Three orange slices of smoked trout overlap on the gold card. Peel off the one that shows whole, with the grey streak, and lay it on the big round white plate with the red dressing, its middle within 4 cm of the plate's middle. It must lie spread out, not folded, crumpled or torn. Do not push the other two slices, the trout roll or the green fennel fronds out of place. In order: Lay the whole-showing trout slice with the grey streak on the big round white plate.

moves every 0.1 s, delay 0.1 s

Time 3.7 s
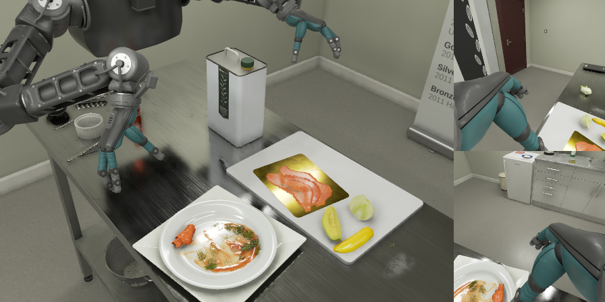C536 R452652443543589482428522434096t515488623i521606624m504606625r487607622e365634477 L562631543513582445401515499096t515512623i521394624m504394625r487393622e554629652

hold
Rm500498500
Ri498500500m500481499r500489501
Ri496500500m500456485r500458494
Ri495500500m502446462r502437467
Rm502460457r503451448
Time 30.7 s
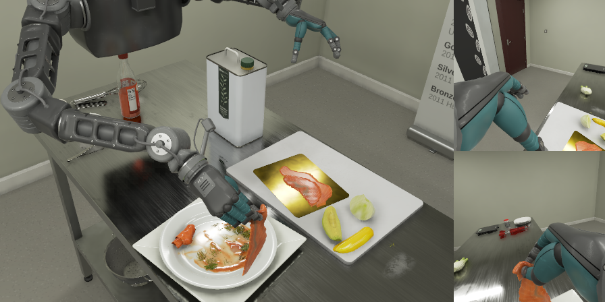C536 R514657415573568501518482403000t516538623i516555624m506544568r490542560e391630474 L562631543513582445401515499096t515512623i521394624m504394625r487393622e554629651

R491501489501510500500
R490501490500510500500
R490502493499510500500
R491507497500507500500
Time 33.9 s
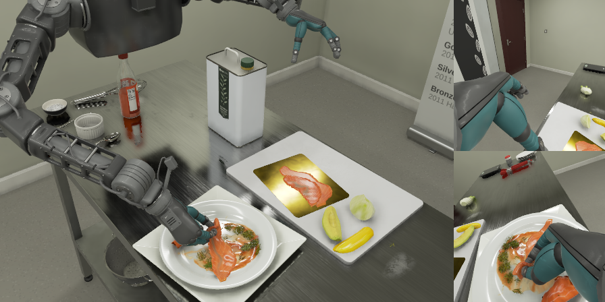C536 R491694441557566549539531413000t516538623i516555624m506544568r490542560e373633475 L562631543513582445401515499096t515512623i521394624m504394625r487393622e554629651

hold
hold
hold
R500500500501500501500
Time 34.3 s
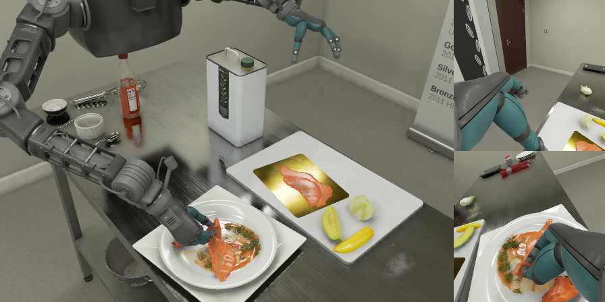C536 R491694441557566549539531413000t516538623i516555624m506544568r490542560e373633475 L562631543513582445401515499096t515512623i521394624m504394625r487393622e554629652

R499502501502498503500
R499503501504495504500
R499504502504494504500
R500505501502494503500
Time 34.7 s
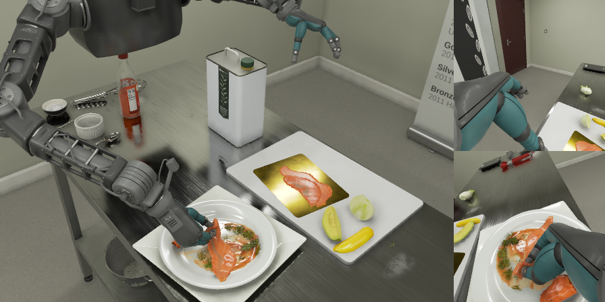C536 R490695442551566555542537417000t516538623i516555624m506544568r490542560e375634475 L562631543513582445401515499096t515512623i521394624m504394625r487393622e554629651

R500505500500495503500
R501506500499496503500
R502505498498498502500e506498499
R502505498497499501500e504498499
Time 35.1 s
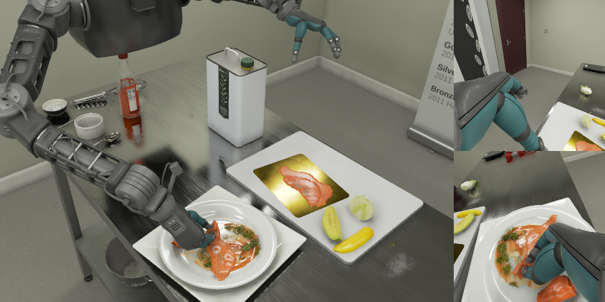C536 R490697442545568557546537419000t516538623i516555624m506544568r490542560e379634475 L562631543513582445401515499096t515512623i521394624m504394625r487393622e554629651

R501503497495499498500e499500500
R501503498492499496500
R500504498489500494500
R500504500488500493500
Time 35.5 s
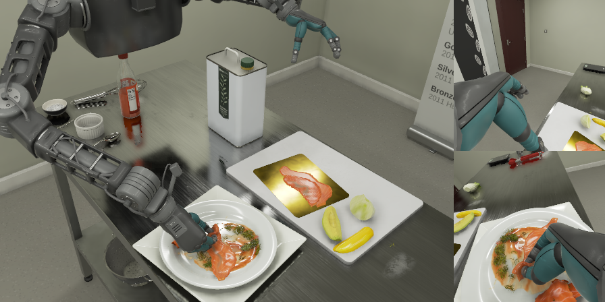C536 R491699441548572550548525416000t516538623i516555624m506544568r490542560e377634475 L562631543513582445401515499096t515512623i521394624m504394625r487393622e554629651

R499504500488500493500
R500503501488500493500
R499503501490501494500
R499503502492500495500
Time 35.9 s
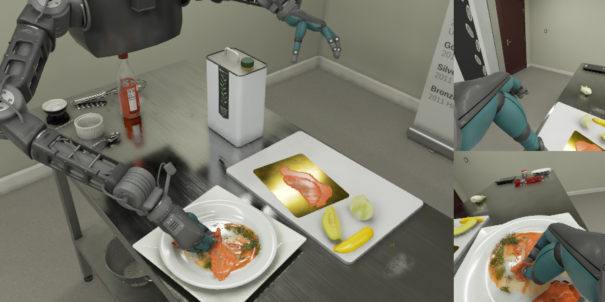C536 R491700440556575537549506413000t516538623i516555624m506544568r490542560e372636476 L562631543513582445401515499096t515512623i521394624m504394625r487393622e554629652

R500504502493500496500
R500500500501500501500
Rt498501500
Rt499501500
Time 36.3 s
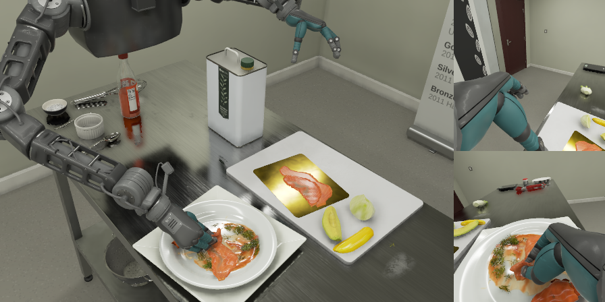C536 R491700440556575535549504413000t516538623i516555624m506544568r490542560e372636476 L562631543513582445401515499096t515512623i521394624m504394625r487393622e554629652

Rm500500499
hold
Ri500499500
hold
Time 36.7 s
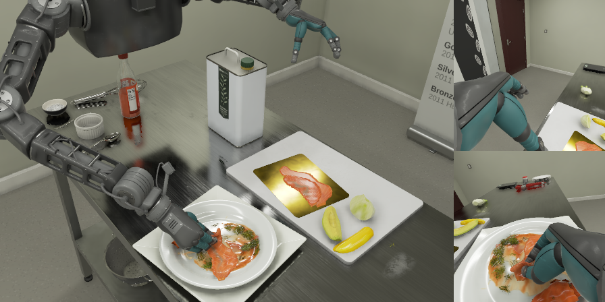C536 R491700441556575535549504413000t516538623i516555625m506544567r490542560e372636476 L562631543513582445401515499096t515512623i521394624m504394625r487393622e554629651

hold
Rm500500501
hold
hold
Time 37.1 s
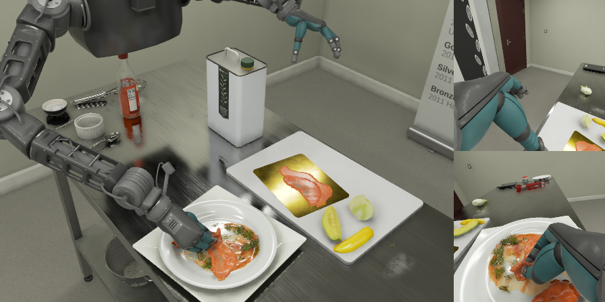C536 R491700440556575535549504413000t516538623i516555625m506544568r490542560e372636476 L562631543513582445401515499096t515512623i521394624m504394625r487393622e554629651

R500500500499500500500
R500501500496500501500
R500501501492500502500
R500501502491500502500
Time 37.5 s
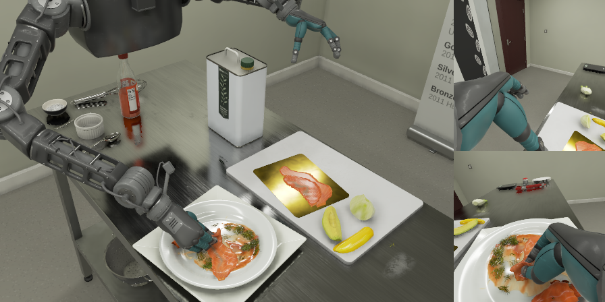C536 R491700440555577531549499413000t517538623i516555625m506544568r490542560e371637477 L562631543513582445401515499096t515512623i521394624m504394625r487393622e554629651

R500502503491500502500t499503499i500498499
R500502502493500503500i501497499m500500499
R499502503495501503500
Rt498500500i500500499m500499501r500499501
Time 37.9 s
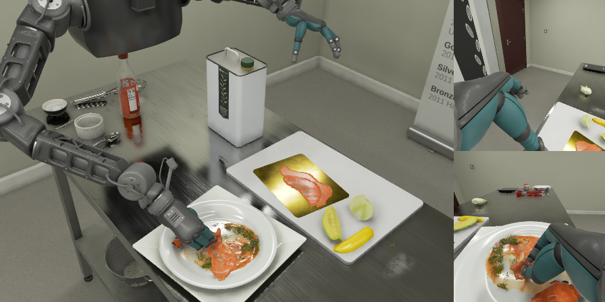C536 R491700441553582522549492413000t517539623i517555625m506544568r490542560e370639478 L562631543513582445401515499096t515512623i521394624m504394625r487393622e554629652

R498502502t498494501i499505501m500500502r500499504
R498501502t498491502i499507501m500501504r500499505
R498501502t497487502i498510501
Rt497487501i499507500m500500502r500500502
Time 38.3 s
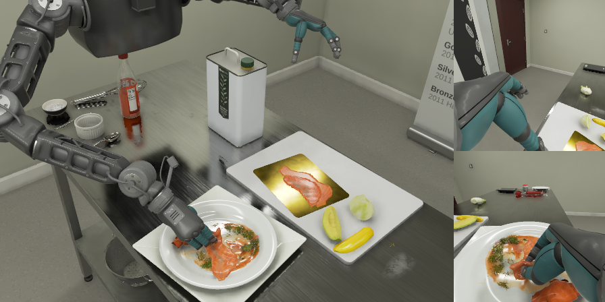C536 R490700441553582521549491413003t517535624i516562625m507545571r490540565e369639478 L562631543513582445401515499096t515512623i521394624m504394625r487393622e554629652

R498502502t496486501i499506500m500500502
R498502503t496487501i500503500
R498503503t496486500i500505500m500499501
R498503503t496488500
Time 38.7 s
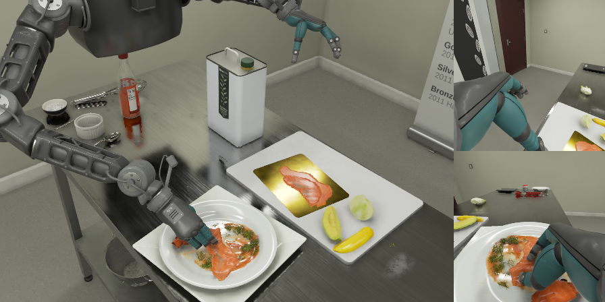C536 R490699441553582521549491413017t516525624i515568625m507545573r490540566e369639478 L562631543513582445401515499096t515512623i521394624m504394625r487393622e554629652

R498503503t496487500i500505500m500499501
R498503504t497489500
R498503503t497489500i500504500
R498503503
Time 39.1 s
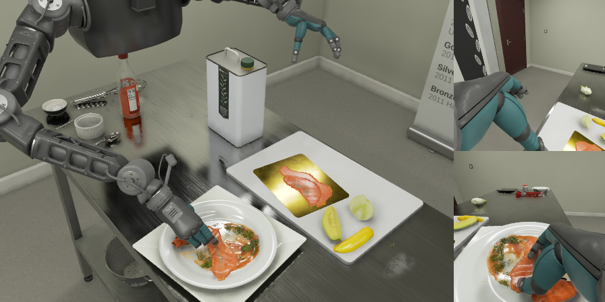C536 R489699442553582521549491413028t515515624i515573625m507544574r490540566e368639479 L562631543513582445401515499096t515512623i521394624m504394625r487393622e554629652

R498502503
Rt499500501i500498500
Rt500508500i501493499m500500498r500500499
Rt501512500i501491499m500500497r500500497
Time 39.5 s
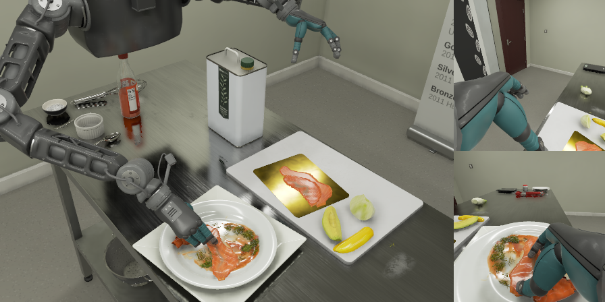C536 R489699443552582521549492413029t516514624i515572625m507544574r490540566e367639479 L562631543513582445401515499096t515512623i521394624m504394625r487393622e554629651

Rt500511499m500500497
Rt499500501i499506501m500500502r500500502
Rt498496501m500500502r500500503
Rt497495501
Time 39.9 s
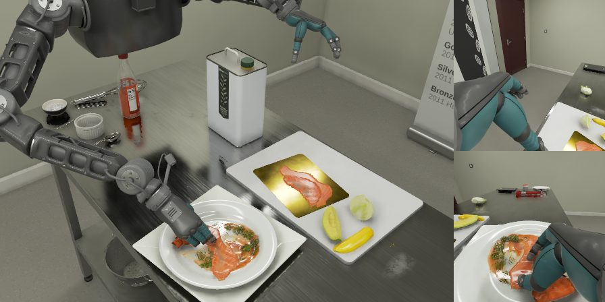C536 R489699443552582521549491413021t517522624i515573625m507544573r490540566e367639479 L562631543513582445401515499096t515512623i521394624m504394625r487393622e554629651

Rt497495500m500500501
Rt497495500i500501500
Rt497495500
Rt497495500
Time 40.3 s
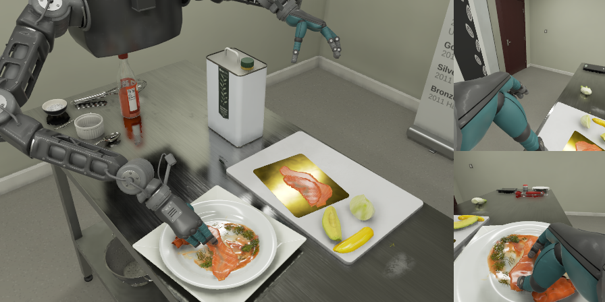C536 R489699443553582521549491413025t516520624i515575626m507544574r490540566e367639479 L562631543513582445401515499096t515512623i521394624m504394625r487393622e554629651

hold
Rt497495500
Rt496496500
hold
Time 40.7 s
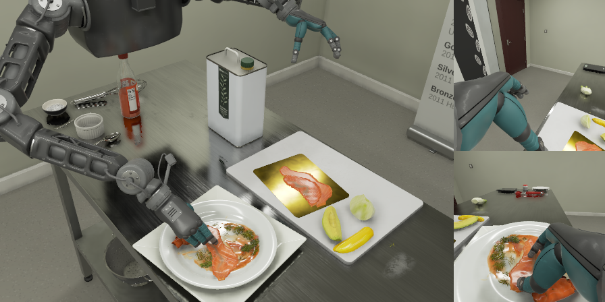C536 R489699443553582521549491413026t516518624i515575626m507544574r490540566e367639479 L562631543513582445401515499096t515512623i521394624m504394625r487393622e554629651

hold
hold
hold
hold
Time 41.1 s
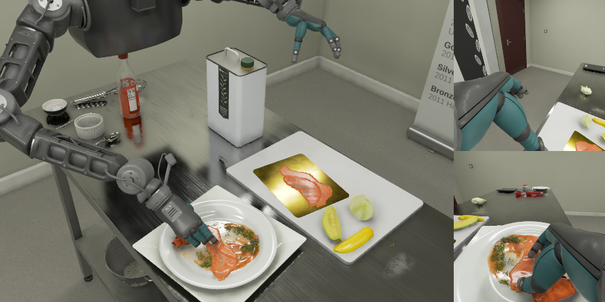C536 R489699443553582521549491413026t515518624i515575626m507544574r490540566e367639479 L562631543513582445401515499096t515512623i521394624m504394625r487393622e554629651

hold
hold
Rt496497501
hold
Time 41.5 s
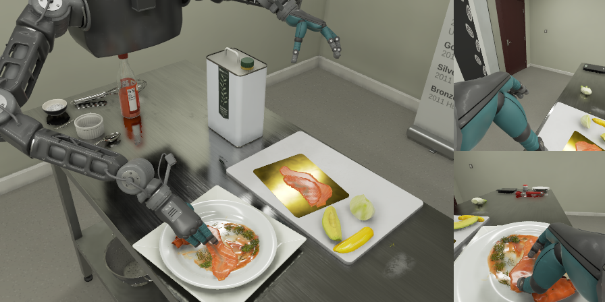C536 R489699443553582521549491413026t515518624i515575626m507544574r490540566e368639479 L562631543513582445401515499096t515512623i521394624m504394625r487393622e554629651

hold
Rt496498500
hold
hold
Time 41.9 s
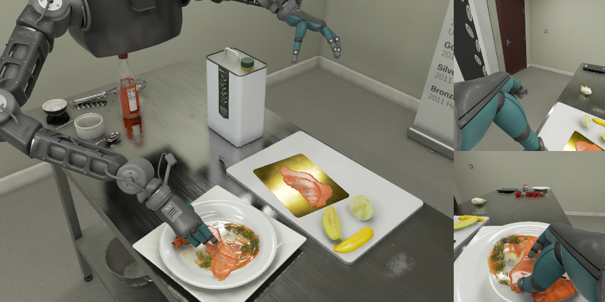C536 R489699443553582521549491413026t515518625i515575626m507544574r490540566e367639479 L562631543513582445401515499096t515512623i521394624m504394625r487393622e554629651

hold
Rt496498499
hold
hold
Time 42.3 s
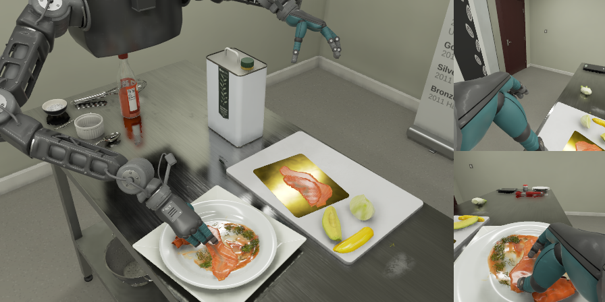C536 R489699443553582521549492413026t515518624i515575626m507544574r490540566e368639479 L562631543513582445401515499096t515512623i521394624m504394625r487393622e554629652

hold
hold
hold
hold
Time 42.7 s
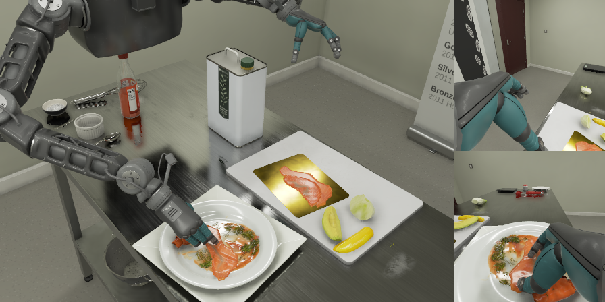C536 R489699443553582521549491413026t515518624i515575626m507544574r490540566e368639479 L562631543513582445401515499096t515512623i521394624m504394625r487393622e554629651

hold
hold
hold
hold
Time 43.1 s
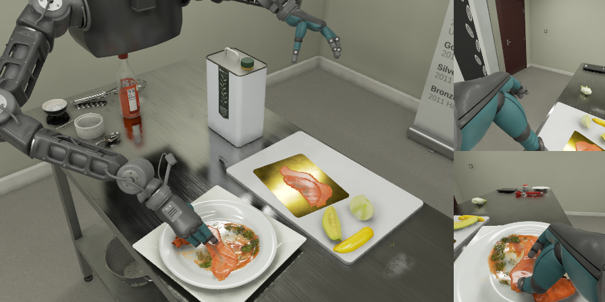C536 R489699443553582521549492413026t515518624i515575626m507544574r490540566e368639479 L562631543513582445401515499096t515512623i521394624m504394625r487393622e554629651

hold
hold
Rt496498501
hold
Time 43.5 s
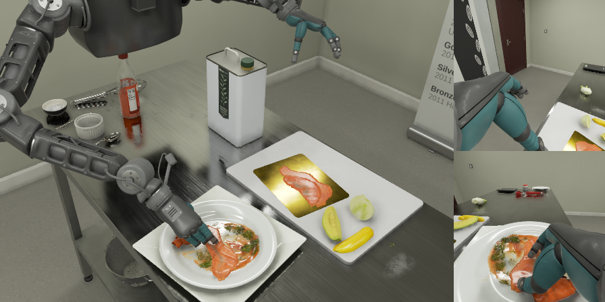C536 R489699443553582521549492413026t515518624i515575626m507544574r490540566e368639479 L562631543513582445401515499096t515512623i521394624m504394625r487393622e554629651

hold
hold
hold
R500500500
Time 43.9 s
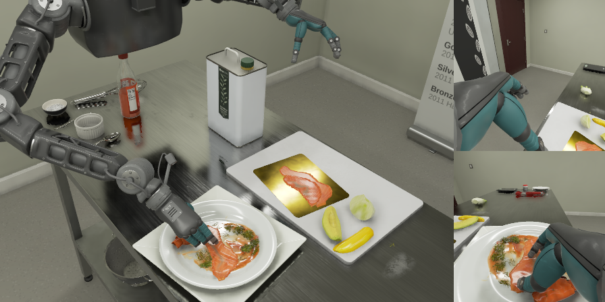C536 R489699443553582521549492413026t515518625i515575626m507544574r490540566e367639479 L562631543513582445401515499096t515512623i521394624m504394625r487393622e554629651

R499497501t497499499
R499493501t497496499i500503500
R499483500499499499500t501497499
R498473500499499498500t503496500i500505500
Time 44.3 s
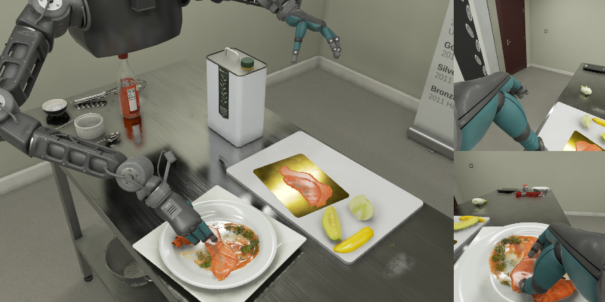C536 R489696443553582521549491413030t512515624i515577626m507544574r490540566e366638478 L562631543513582445401515499096t515512623i521394624m504394625r487393622e554629651

R493465502499500498500t503497500i500504500
R488460504499500498500t502496500i500505500
R482458506499499497500t501495500i500505500
R477459507t500495500i500505500
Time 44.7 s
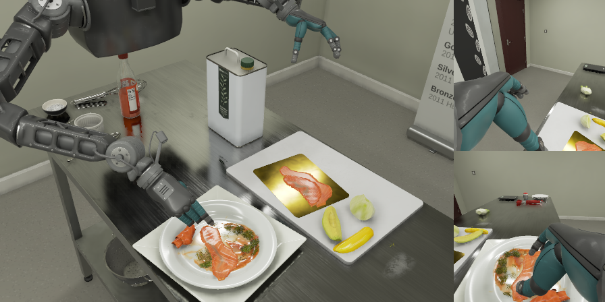C536 R484679444555581520549488414038t515511624i515583626m507544574r490540566e358632478 L562631543513582445401515499096t515512623i521394624m504394625r487393622e554629652

R473463508500500498500t500494500i500506500e470476504
R473468508499500497500t500495500i500505500
R474476508499499497500t500494500i500505500
R477483508499499498500t500495500i500505500
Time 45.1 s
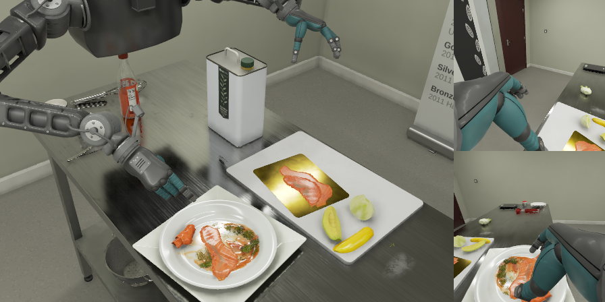C536 R473665448558579519549484414048t515504624i515590626m507544574r490540566e345623481 L562631543513582445401515499096t515512623i521394624m504394625r487393622e554629652

R483490506499499498500
R489495504500499498500
hold
R499499500
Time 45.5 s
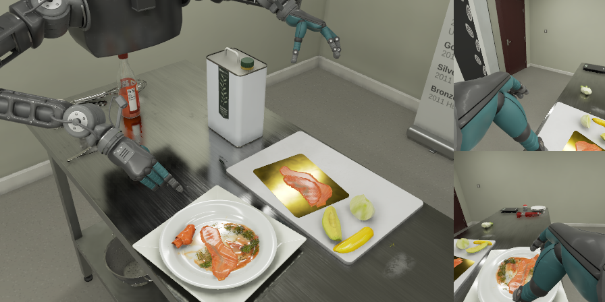C536 R467662450560578519549483415052t515501624i515593626m507544574r490540566e339619484 L562631543513582445401515499096t515512623i521394624m504394625r487393622e554629652

hold
hold
hold
hold
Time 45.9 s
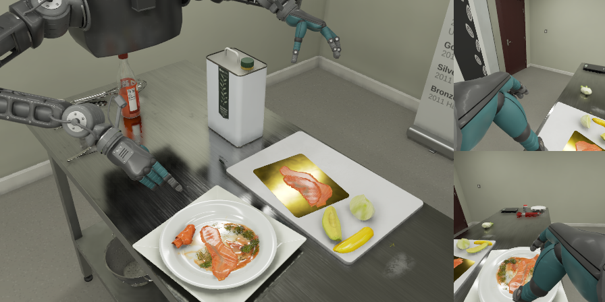C536 R467662449560578519549483415053t515501624i515593626m507544574r490540566e339619483 L562631543513582445401515499096t515512623i521394624m504394625r487393622e554629651

hold
hold
hold
hold
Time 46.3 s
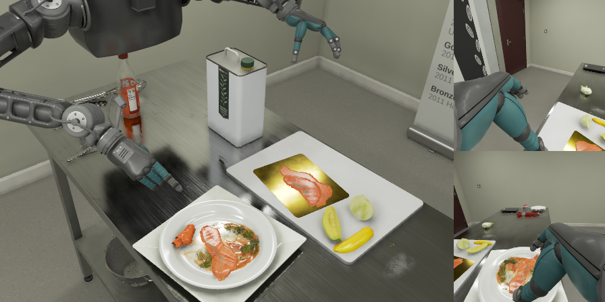C536 R467662449560578519549483415053t515501624i515593626m507544574r490540566e339619483 L562631543513582445401515499096t515512623i521394624m504394625r487393622e554629651

hold
hold
hold
hold
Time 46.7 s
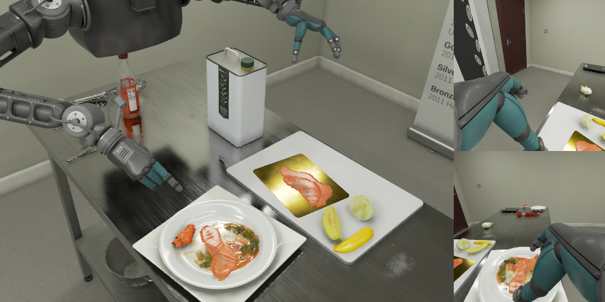C536 R468662449560578519549483415053t515501624i515593626m507544574r490540566e339619483 L562631543513582445401515499096t515512623i521394624m504394625r487393622e554629651

hold
hold
hold
hold
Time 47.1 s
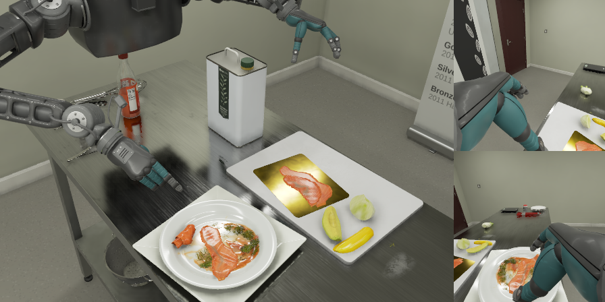C536 R468662449560578519549483415053t515501624i515593626m507544574r490540566e339619483 L562631543513582445401515499096t515512623i521394624m504394625r487393622e554629651

hold
hold
hold
hold
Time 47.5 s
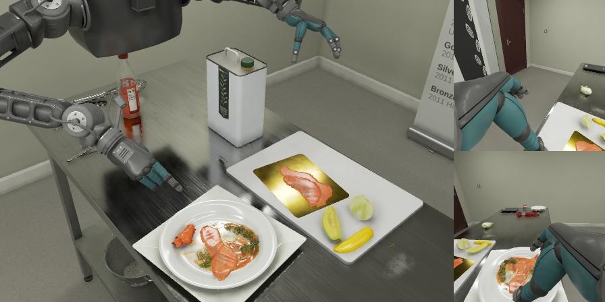C536 R468662449560578519549483415053t515501624i515593626m507544574r490540566e339619483 L562631543513582445401515499096t515512623i521394624m504394625r487393622e554629651

done
